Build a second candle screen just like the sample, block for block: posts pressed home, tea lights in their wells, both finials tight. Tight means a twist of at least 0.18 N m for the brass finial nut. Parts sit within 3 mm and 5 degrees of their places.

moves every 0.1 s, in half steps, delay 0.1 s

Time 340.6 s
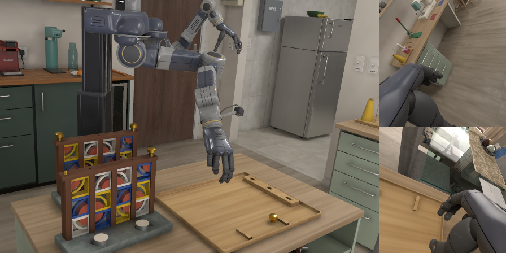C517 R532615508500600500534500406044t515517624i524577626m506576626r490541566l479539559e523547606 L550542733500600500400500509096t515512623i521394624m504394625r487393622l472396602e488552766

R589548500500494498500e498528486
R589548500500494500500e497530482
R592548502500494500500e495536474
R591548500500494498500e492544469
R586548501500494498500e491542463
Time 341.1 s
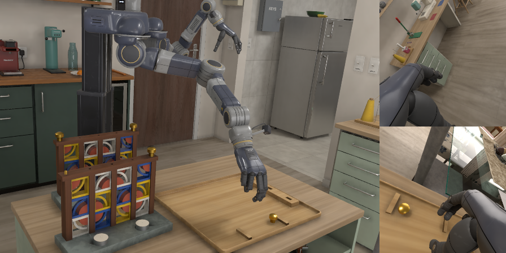C517 R558629509500600500540500408044t515517624i524577626m506576626r490541566l479539559e522555602 L550542733500600500400500509096t515512623i521394624m504394625r487393622l472396602e488552766

R567538502500494498500e492534465
R547524502e493526471
R522512500e495514483
hold
hold
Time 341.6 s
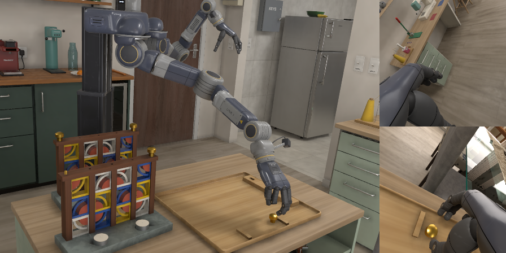C517 R575638510500600500544500410044t515517624i524577626m506576626r490541566l479539559e520563594 L550542733500600500400500509096t515512623i521394624m504394625r487393622l472396602e488552766

hold
hold
Rt500497501i499504501m500496498
Rt500488502i497514502m499482488
Rt500478500i494521500m499469468
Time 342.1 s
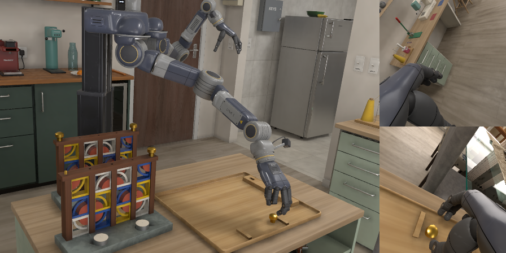C517 R575638510501600500544500410048t515513625i523582627m505570622r490541566l479539559e520563594 L550542733500600500400500509096t515512623i521394624m504394625r487393622l472396602e488552766

Rt500475498i493520498m500472459
Rt500481497i494516496m501485466
Rt500490498i498509498m501497483
Ri498504498m501499493
Ri499501500m500500495
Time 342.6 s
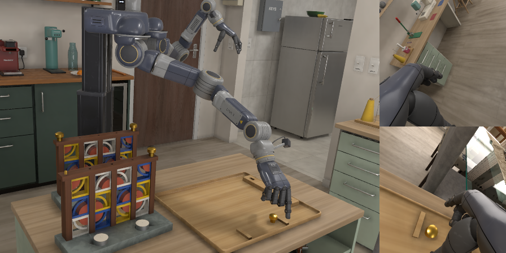C517 R575638510501600500544500410072t515488623i516606624m506543579r490541566l479539559e520563594 L550542733500600500400500509096t515512623i521394624m504394625r487393622l472396602e488552766

Rt500504501i499497501
Rt500512502i500490501m500501497
Rt500512501
Rt500513500i500487500
Rt500510500i500490500
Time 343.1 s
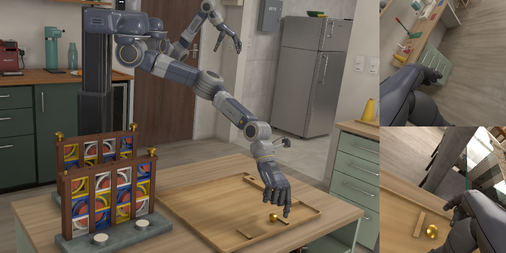C517 R575638510501600500544500410054t515499625i515593626m506544574r490541566l479539559e520563594 L550542733500600500400500509096t515512623i521394624m504394625r487393622l472396602e488552766

Rt500511500i500489500
Rt500514500i500488500
Ri500489500
Rt500509500i500495500
Rt500502500i500496500
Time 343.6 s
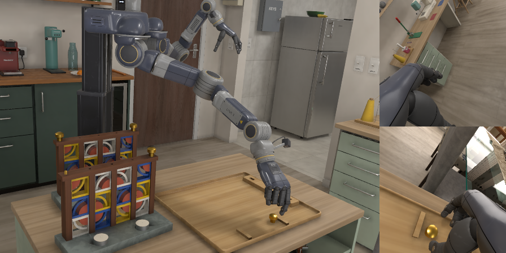C517 R575638510501600500544500410027t515517625i515576626m506544574r490541566l479539559e520563594 L550542733500600500400500509096t515512623i521394624m504394625r487393622l472396602e488552766

Rt500502500
Ri500495499r500500499
Rt500506499i500491499m500500498r500500498l500500498
Rt500501500i499500500m500499500r499500500l500500501
R498502500i500503500m500500501r500500501l500500501
R496518501500498500500m500500501l500500501
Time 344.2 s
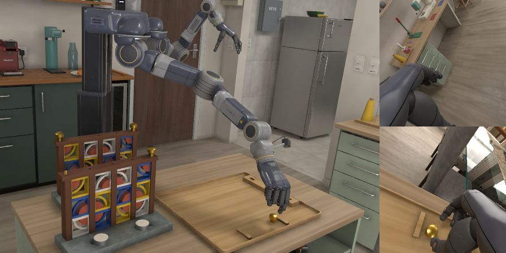C517 R575638510501600500544500410021t515521624i515571625m506543573r490540565l479539559e520563594 L550542733500600500400500509096t515512623i521394624m504394625r487393622l472396602e488552766

R494534501500498502500i500502500
R496536501
R498526502
R496514501
hold
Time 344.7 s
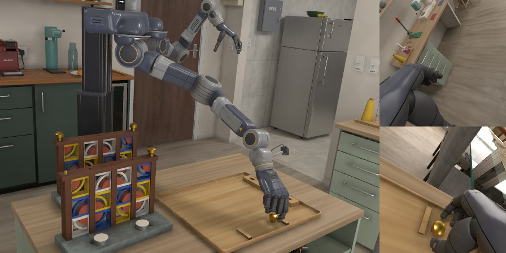C517 R575645510500600500544500410024t515520625i515574625m506543574r490541566l479539560e518567592 L550542733500600500400500509096t515512623i521394624m504394625r487393622l472396602e488552766

hold
hold
Rt500506500i500495500
hold
R498498498t500506500
Rt500505500i500495500
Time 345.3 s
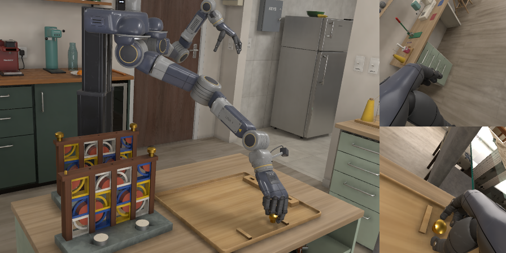C517 R574646510500600500544500410017t515525625i515570625m506543574r490541566l479539560e518568592 L550542733500600500400500509096t515512623i521394624m504394625r487393622l472396602e488552766

Rt500504500i500495500
Rt500504500i500495500
Rt500505500i500499500
Rt500503499i500497499r500500499
Rt501507498i501492498m500500498r500500498l500500498
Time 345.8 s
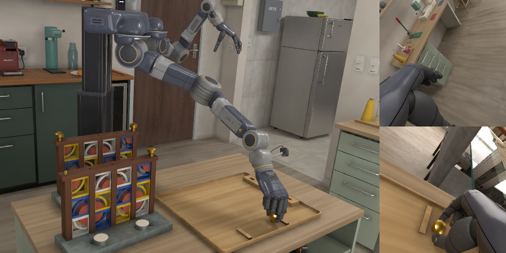C517 R575646510500600500544500410011t515529625i515567626m506543574r490541566l479539560e518568592 L550542733500600500400500509096t515512623i521394624m504394625r487393622l472396602e488552766

Rt501509497i501489497m500500497r500500497l501500497
Rm500500497r500500497
R498498500t500510497i501490497m500500497r499500497l501501497
Rm500500497r499500497
Rm500500497r500500497l500500498
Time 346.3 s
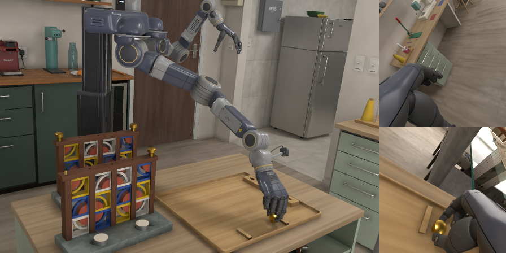C517 R575646510500600500544500410010t515530624i515566625m506544570r490541562l479540555e518568592 L550542733500600500400500509096t515512623i521394624m504394625r487393622l472396602e488552766

Rt501510498m500500497r500500497l500500498
hold
Rm500500497r500501497l500501498
hold
Rt501510497m500500497r500501498l500501498
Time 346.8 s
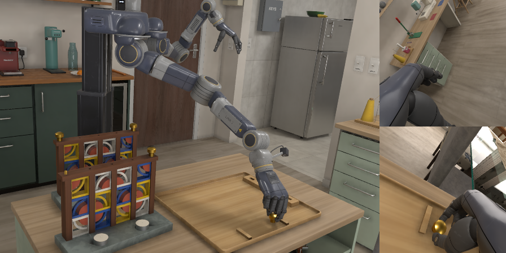C517 R575646510500600500544500410010t515530624i515566625m506544566r490541558l479540553e518568592 L550542733500600500400500509096t515512623i521394624m504394625r487393622l472396602e488552766

Rl501499501
Rl501499501
hold
Rl501499501
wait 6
R494474499
R485450495e513466516
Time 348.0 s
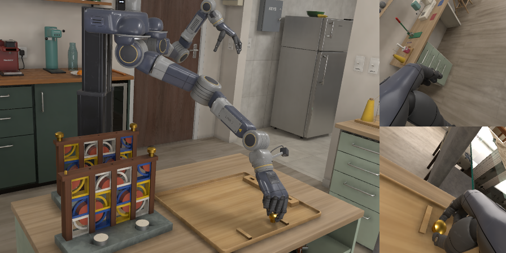C517 R575646510500600500544500410010t515530624i515566625m506544564r490541557l479539553e518568592 L550542733500600500400500509096t515512623i521394624m504394625r487393622l472396602e488552766

R460444481500498500500e517454513
R433452467500496500500e515454503
R415460458500496500500e511458494
R410464453500496500500e509464480
R408466452500496500500e506472475
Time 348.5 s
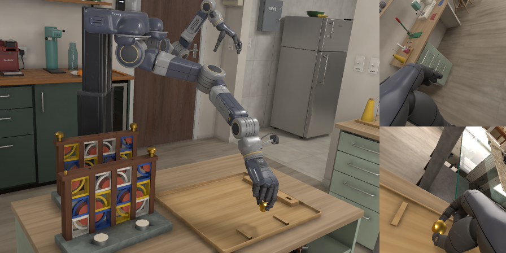C517 R562633504500600500546500411010t515530624i515566625m506544564r490541557l479539553e522557594 L550542733500600500400500509096t515512623i521394624m504394625r487393622l472396602e488552766

R410466451500494500500e503480469
R410464453e501482459
R411464455500496502500e499484460
R409466458500494502500e496490456
R409466458500494500500e493492452
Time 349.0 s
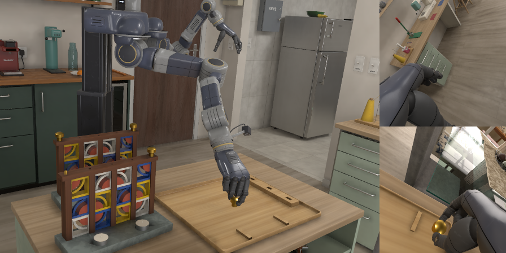C517 R538624490500600500550500413010t515530624i515566625m506544564r490541557l479539553e523550585 L550542733500600500400500509096t515512623i521394624m504394625r487393622l472396602e488552766

R410466461500496500500e491492449
R406466464500496500500e488490447
R405466468500496500500e486488446
R405464468500496500500e481490442
R405464470500496500500e476486437
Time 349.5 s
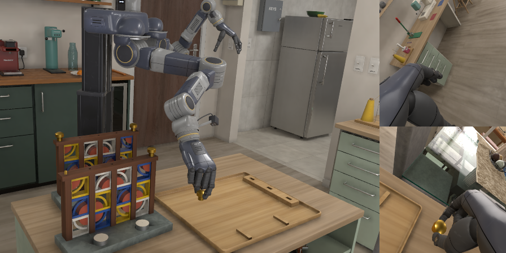C517 R510614479500600499554499416010t515530624i515566625m506544564r490541557l479539553e519547567 L550542733500600500400500509096t515512623i521394624m504394625r487393622l472396602e488552766

R404466473500496500500e472486436
R402466477500496500500e468488437
R403464479500496500500e464486437
R401466481500496500500e458490436
R402466485500496500500e452488436
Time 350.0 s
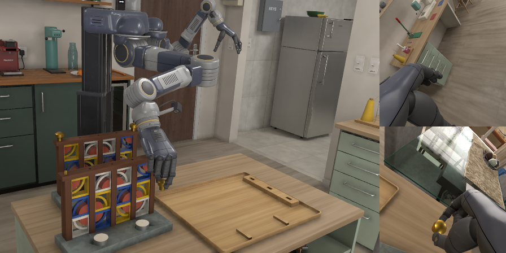C517 R483604471500600499557499418010t515530624i515566625m506544564r490541557l479539553e510544549 L550542733500600500400500509096t515512623i521394624m504394625r487393622l472396602e488552766

R403464489500496500500e448484438
R401464492500496500500e447484445
R401464492500496500500e439486444
R401466492500496500500e433484445
R399466492500496500500e428486448
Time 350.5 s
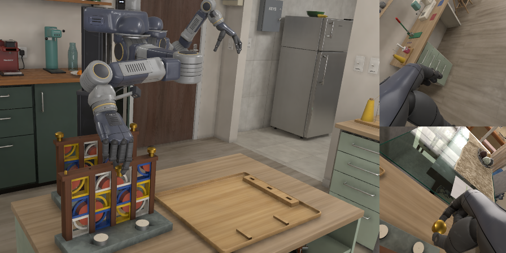C517 R456595468500600499561499420010t515530624i515566625m506544564r490541557l479539553e494539533 L550542732500600500400500509096t515512623i521394624m504394625r487393622l472396602e488552766

R401466492500496500500e422484453
R401468492500496500500e422486459
R408476494500496500500e421488466
R438502497
R471526499
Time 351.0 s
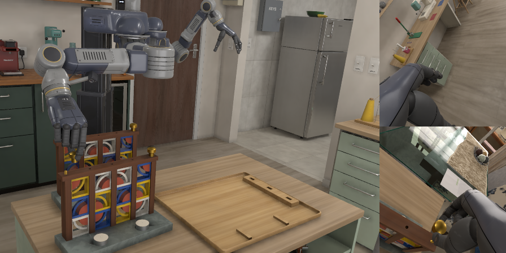C517 R430588465500600499563499423010t515530624i515566625m506544564r490541557l479539553e474537522 L550542732500600500400500509096t515512623i521394624m504394625r487393622l472396602e488552766

R492522499
hold
hold
hold
hold
